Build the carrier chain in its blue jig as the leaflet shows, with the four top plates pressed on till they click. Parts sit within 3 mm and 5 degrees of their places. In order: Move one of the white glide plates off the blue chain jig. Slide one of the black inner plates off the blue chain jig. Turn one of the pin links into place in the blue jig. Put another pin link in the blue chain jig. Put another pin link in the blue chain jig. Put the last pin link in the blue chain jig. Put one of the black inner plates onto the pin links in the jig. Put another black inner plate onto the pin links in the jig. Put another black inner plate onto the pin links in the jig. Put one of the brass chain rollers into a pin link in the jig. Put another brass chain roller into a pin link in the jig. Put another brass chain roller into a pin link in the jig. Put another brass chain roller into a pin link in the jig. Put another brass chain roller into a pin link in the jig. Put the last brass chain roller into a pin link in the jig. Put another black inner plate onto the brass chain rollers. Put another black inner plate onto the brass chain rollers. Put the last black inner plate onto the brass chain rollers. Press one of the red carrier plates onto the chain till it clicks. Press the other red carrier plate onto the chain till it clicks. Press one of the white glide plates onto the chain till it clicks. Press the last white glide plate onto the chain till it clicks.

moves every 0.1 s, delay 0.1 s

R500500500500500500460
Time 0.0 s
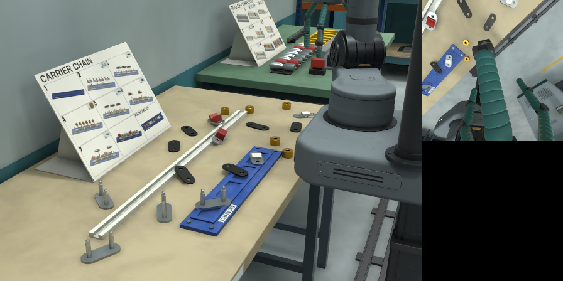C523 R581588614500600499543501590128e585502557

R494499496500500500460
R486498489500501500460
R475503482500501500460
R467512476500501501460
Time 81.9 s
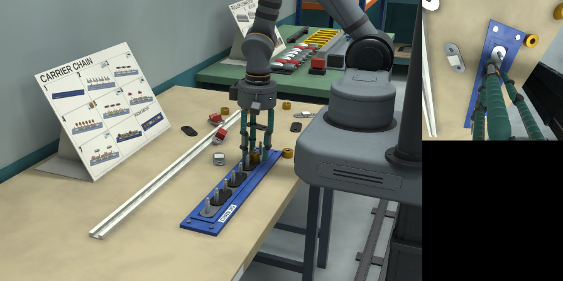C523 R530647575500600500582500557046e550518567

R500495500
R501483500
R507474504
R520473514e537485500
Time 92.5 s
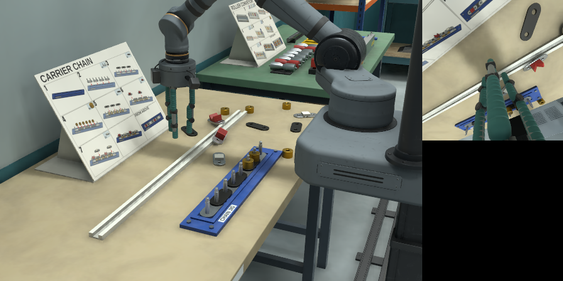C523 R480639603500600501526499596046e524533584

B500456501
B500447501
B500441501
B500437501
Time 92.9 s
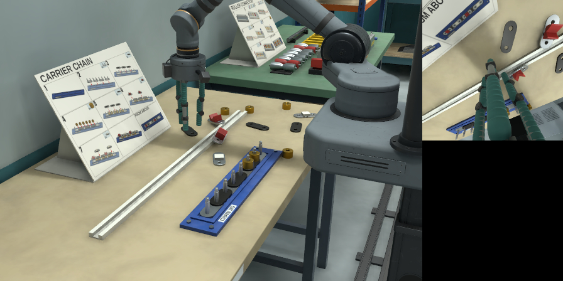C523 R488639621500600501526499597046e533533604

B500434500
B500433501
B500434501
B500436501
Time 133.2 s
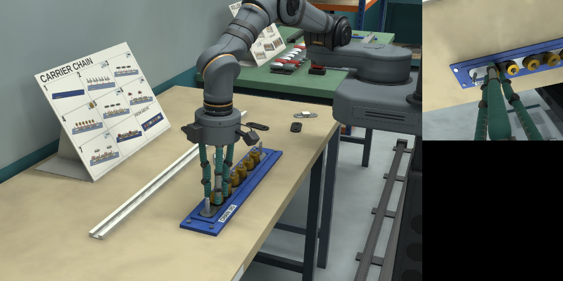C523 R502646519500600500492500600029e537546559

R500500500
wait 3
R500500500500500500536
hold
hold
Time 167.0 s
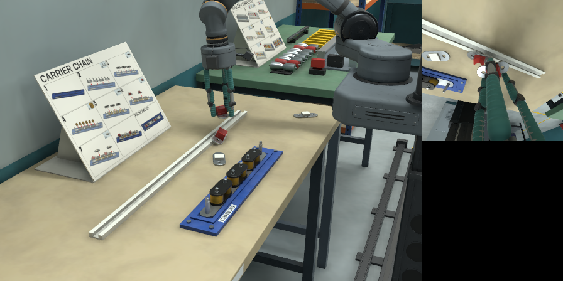C523 R512634625510599496438510578049e551525629

R510492446501513501500
R509494446501512501500
R509496446501512501500
R509497446501512502500
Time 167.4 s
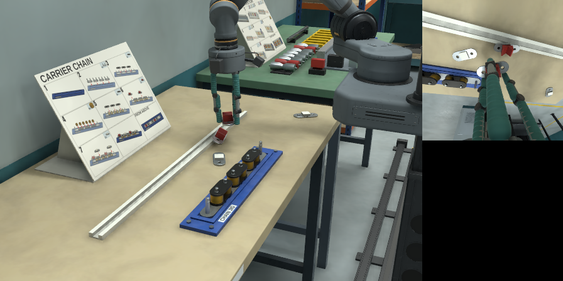C523 R516632601507600497454506589049e554521616

R510497447501512502500
R510498447501513502500
R509500447501513502500
R509503448501512502500
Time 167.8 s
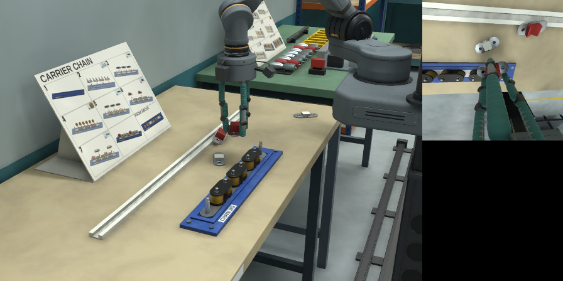C523 R520632576503600499474502596049e556521603

R509505451500512502500e502509471
R508507459500511502500e502511475
R506508469500509502500
R503509481499507501500
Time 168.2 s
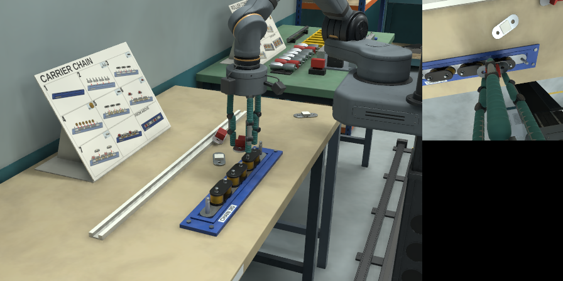C523 R523634561500600501487500599049e557525591

R501509491499505501500
R501505497
hold
hold
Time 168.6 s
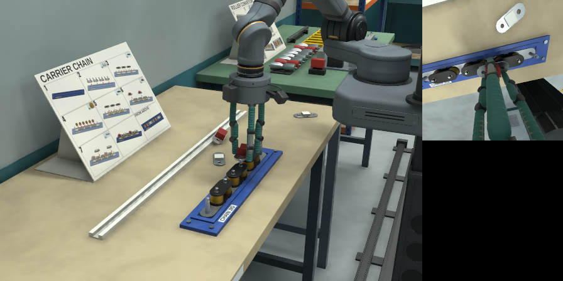C523 R523637558499600500491500600049e557526590

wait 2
R500502499
R501504498
R501505499
R501505500
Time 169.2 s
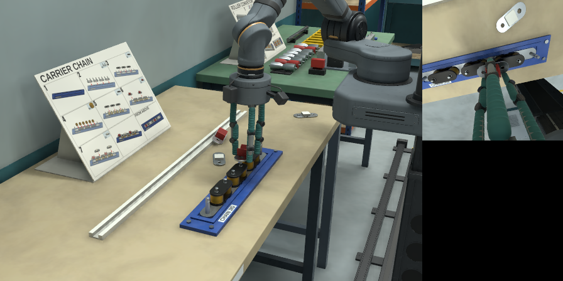C523 R523638558500600500491500600049e556527589

R500505500
R500505500
R500505500
R501505500
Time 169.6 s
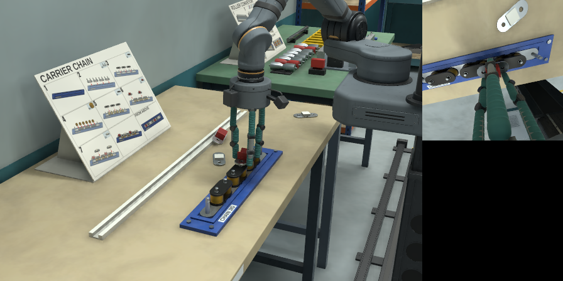C523 R523640558500600500491500600049e556528588

R500505500
R500506500
R500507500
R500510500
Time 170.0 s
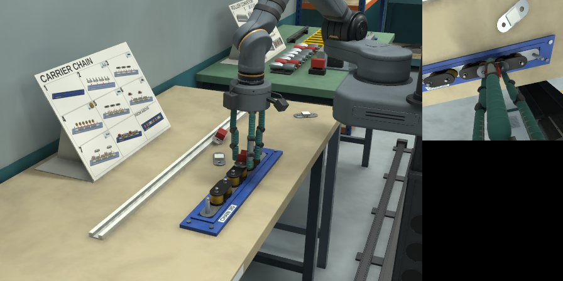C523 R523641558499600500491500600049e555529588

R500512500
R500513500
R499500500
hold
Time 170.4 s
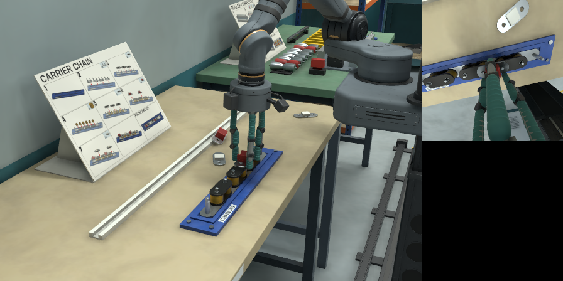C523 R523641558499600500491499600049e555529588

hold
hold
hold
hold
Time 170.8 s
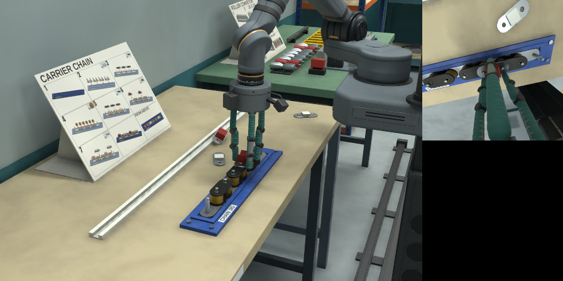C523 R523641558499600500492500600049e555529588

R501501500500500499515
hold
hold
R500500500
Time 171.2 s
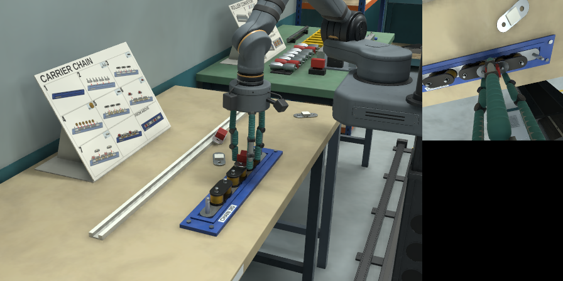C523 R523642558500600501492499600059e555529588

hold
hold
R500495500
R500482500500499500500
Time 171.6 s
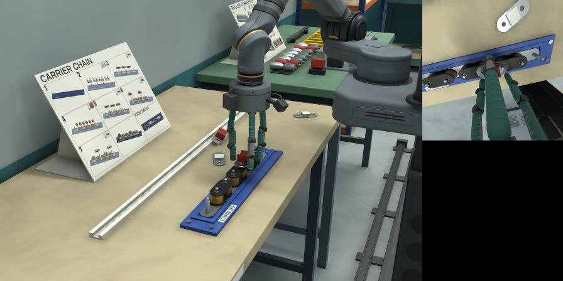C523 R523641558500600500492500600064e555529588

R498474509500498500500
R494477528500497500500
R490485545500496500500
R488492552500496500500
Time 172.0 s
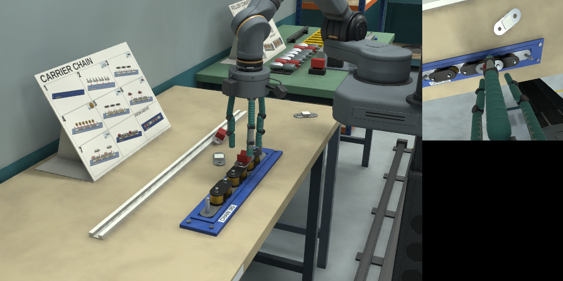C523 R521632568500600500487500599064e558522597

R488497553500496500500
R489501552501497499500
R489503552501497499500
R488506553501496500500
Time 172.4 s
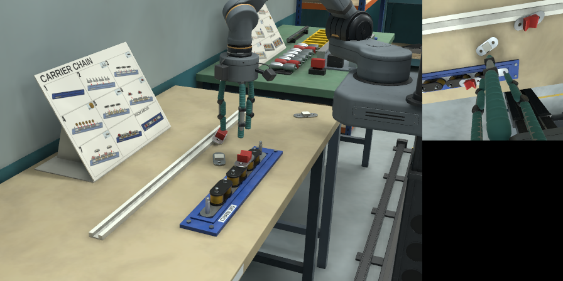C523 R517631588501600500482501598064e557520610

R488508553500496500500
R489510550500496500500
R490513544501497500500
R492515535501497500500
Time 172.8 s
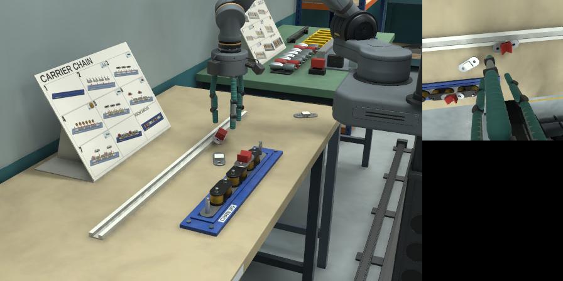C523 R513636612501600499476501597064e554523621

R494515525
R497513514501499501500
R499509506501499501500e501509503
Re501504500
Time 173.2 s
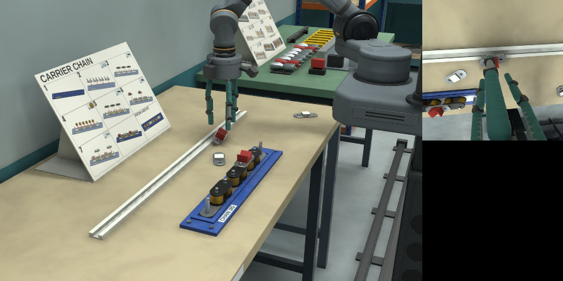C523 R511641620501600499474501596064e552527625

R501501500
hold
hold
R500509502500499500500
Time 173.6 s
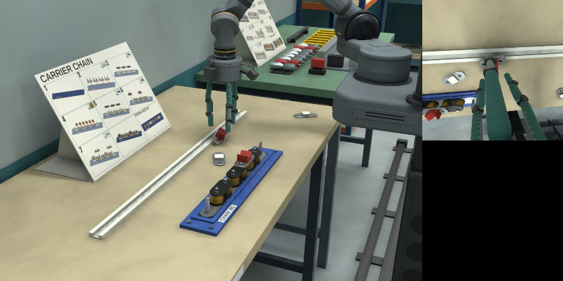C523 R511642620501600500473500596064e552526625

R499517503500498500500
R498517503
R500513501
R504507499
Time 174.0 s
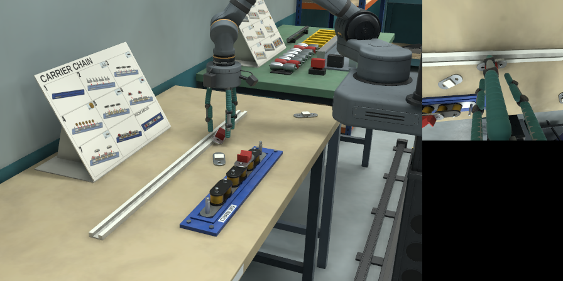C523 R511648621501600500472500596064e549530625

R507504498
R509501498
R510500498
R511500497
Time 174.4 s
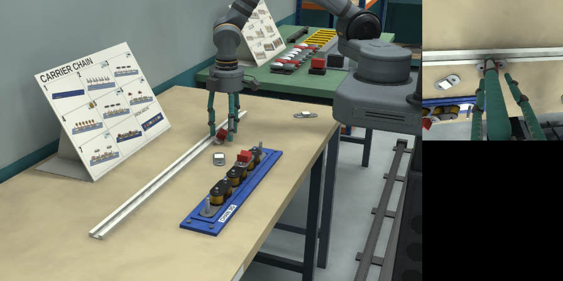C523 R514649620500600500472500596064e551530624

R512500497
R512500497
R513500497
R513500498
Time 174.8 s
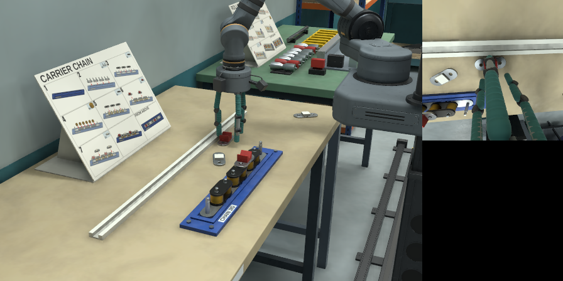C523 R519649619500600500472500596064e554528623

R512501498
R507501498
hold
hold
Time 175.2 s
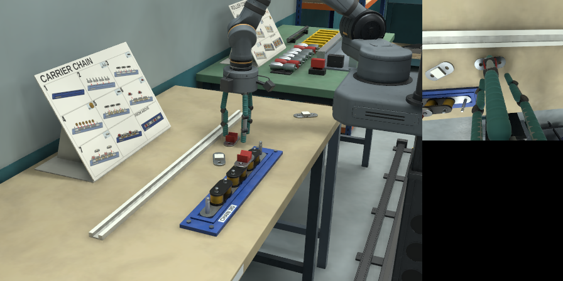C523 R523649618500600500472500596064e556527623

hold
R498502500500502499500
R496502500500504499500
R495503500500505500500
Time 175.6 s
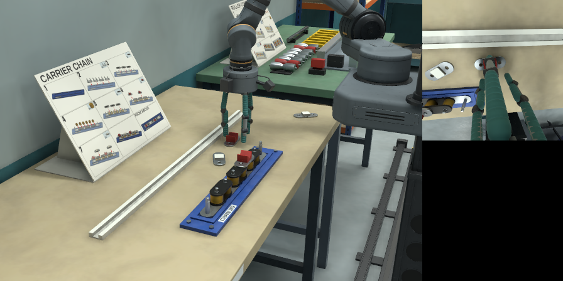C523 R522649618501600500474500596064e554528623

R494503500500506500500
R495503500500505500500
R495503500500505500500
R497506500500504500500
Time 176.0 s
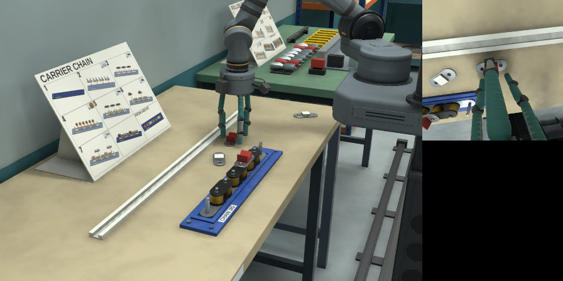C523 R520651618501600500481500598064e552529623

R499507500
R500505500
hold
hold
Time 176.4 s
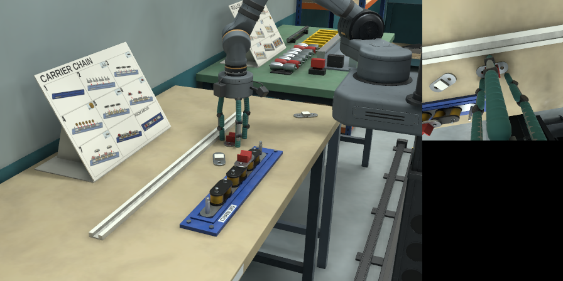C523 R519653618501600500484500599064e551531623

R500500500500500500460
R500500500500500500460
R500500500500500500460
R500501500500500500460
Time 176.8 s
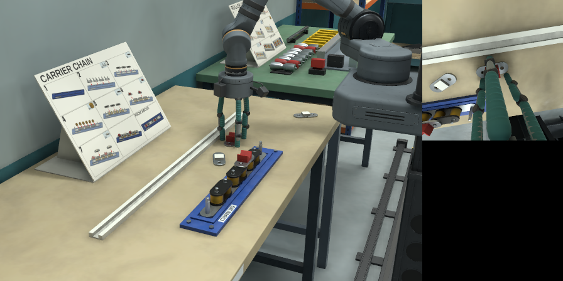C523 R519653618501600500484500599050e552531623

R500501500500500500460
R500501500500500500490
R500501500500500500490
R500501500500500499490
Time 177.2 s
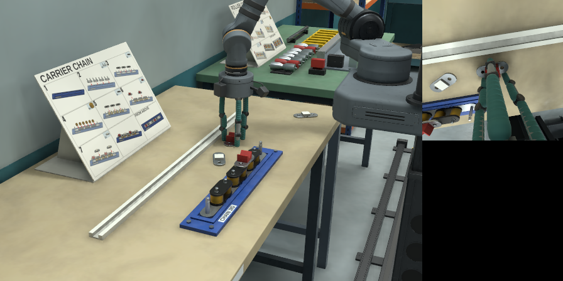C523 R519653618501600500484500599049e552531623

R499495498
R499483494
R497474484500501501500
R496472468e511486484
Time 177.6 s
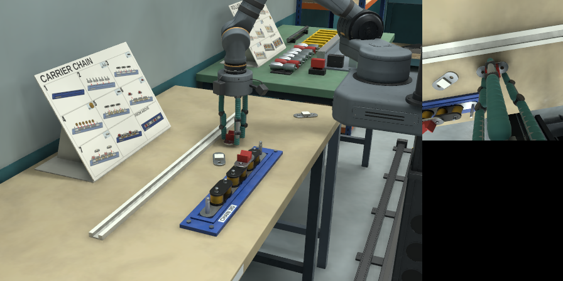C523 R519648616501600500484500599049e554527621

R494475456e505491477
R492479451500501499500e501495475
R492484450e496499474
R493487450500501500500e495498473
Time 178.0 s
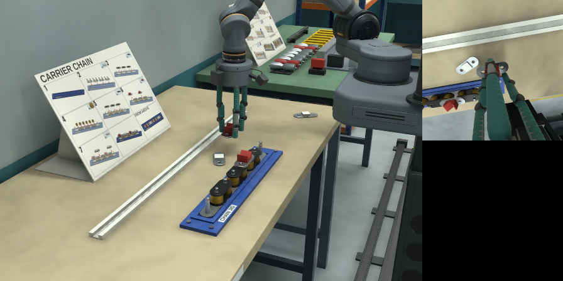C523 R515637595501600500486500599049e555524611

R493488450e495499473
R493489449499501500500
R493491448499501500500
R492493448
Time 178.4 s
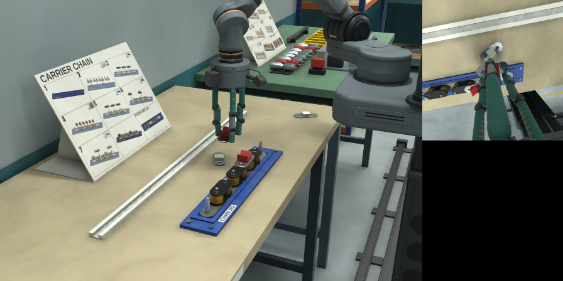C523 R512633576501600500487500599049e551525598

R492494448500501501500
R493494448
R493495449499501501500
R493497449
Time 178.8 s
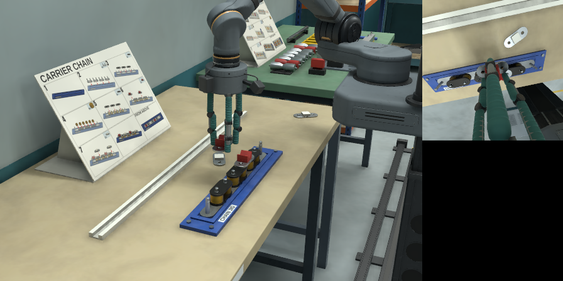C523 R509630553501600501489499599049e546528584

R492499448499501501500
R492501448
R493504450500501500500
R493506452
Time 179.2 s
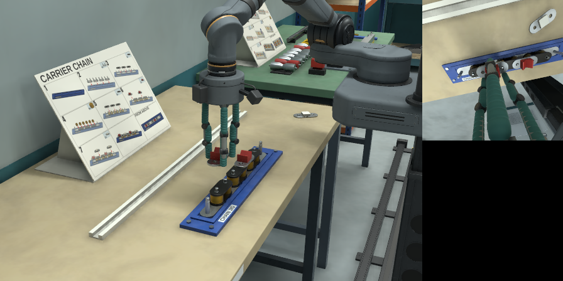C523 R505630531501600501490500600049e541535568

R494510459499501501500e493522471
R495513468e496520479
R497513480
R498512490499501501500
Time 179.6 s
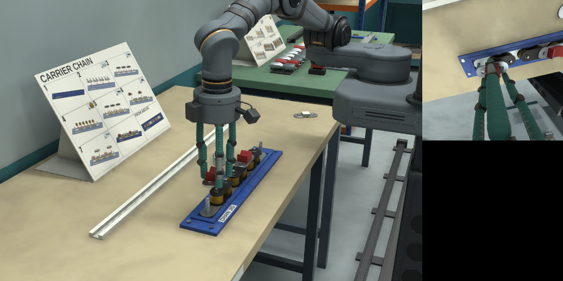C523 R502635515501600501492500600049e537543556

R499509496
hold
hold
hold
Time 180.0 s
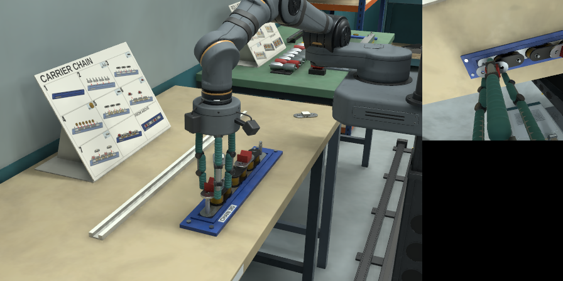C523 R502638513500600500493500600049e537545556

hold
R499500500
R499501500500499500500
R499502499
R500504499
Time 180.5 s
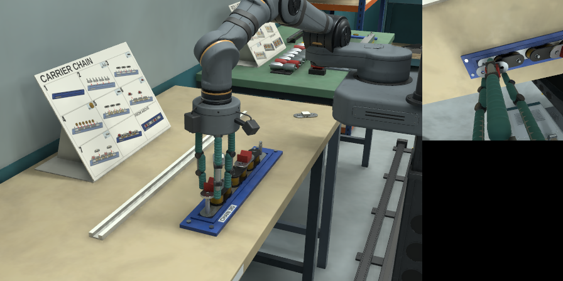C523 R502638513500600500492500600049e537545555

R500505500
R501505500
R501504500
R501505500
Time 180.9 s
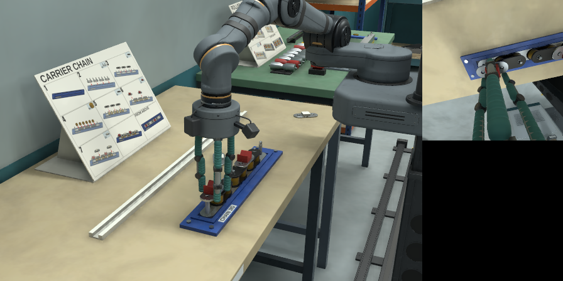C523 R502640513500600500492500600049e537546555

R500505500
R500505500
R500507500
R500509500
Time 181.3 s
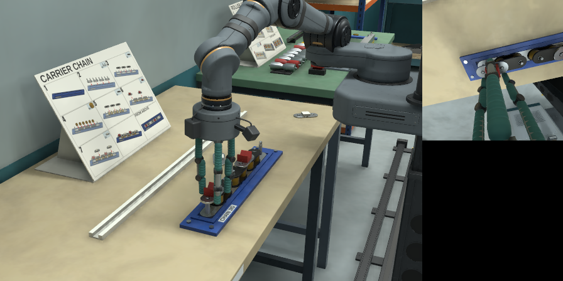C523 R502641513500600500492500600049e537547555

R500511500
R500513500
R500514500
hold
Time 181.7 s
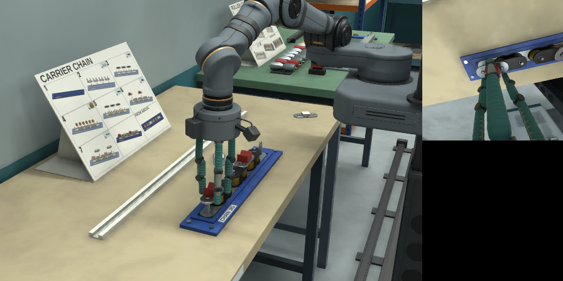C523 R502641513499600500492500600049e537547555

R499501499500500499500
hold
hold
hold
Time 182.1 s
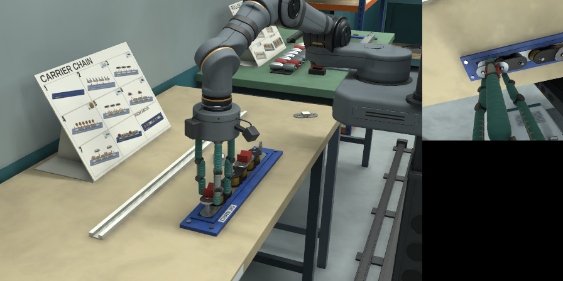C523 R501641513499600500492500600049e537547555

hold
hold
R500500500500500500500
hold
hold
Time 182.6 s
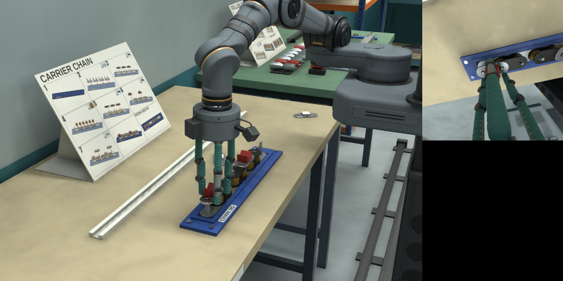C523 R501641513499600500492500600049e537547555

hold
R499500500500500500517
hold
hold
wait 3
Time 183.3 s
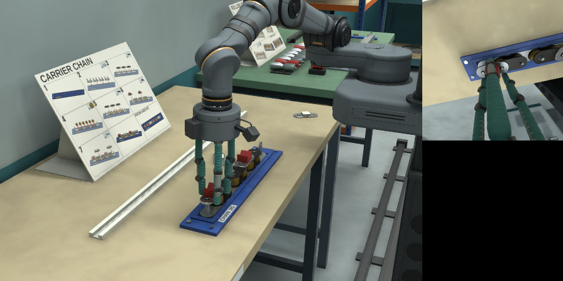C523 R501641513499600500492500600056e537547555

R500501500
hold
R501496500500500499500
R501484501500501499500
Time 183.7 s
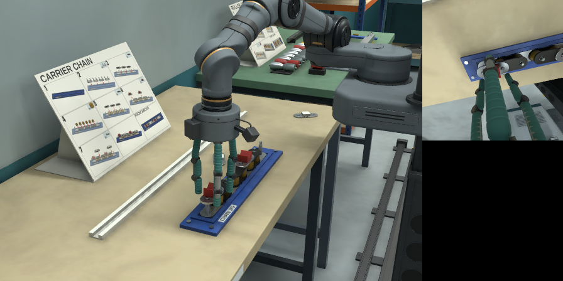C523 R501641513500600500492500600066e537546555

R501474508500503500500
R502474527500507500500
R502480545500511500500
R501489554500512499500
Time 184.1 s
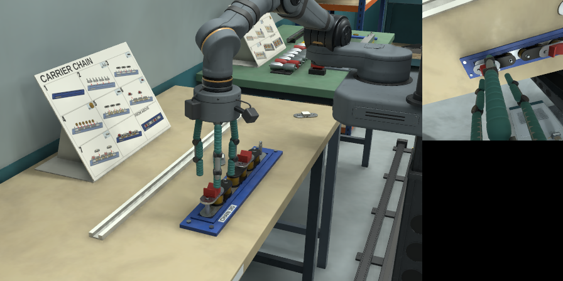C523 R502631523499600499502501600066e540537565

R502495555501512499500
R502499555501511499500
R502502555501511499500
R501505555500511499500
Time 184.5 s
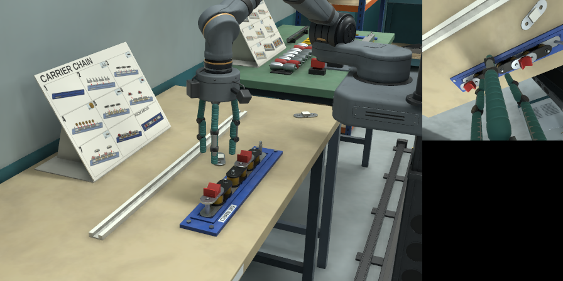C523 R503630547500600500519500598066e543531582

R501507555500511500500
R501510554501511500500
R502513552501511500500e505501531
R501519549500511499500
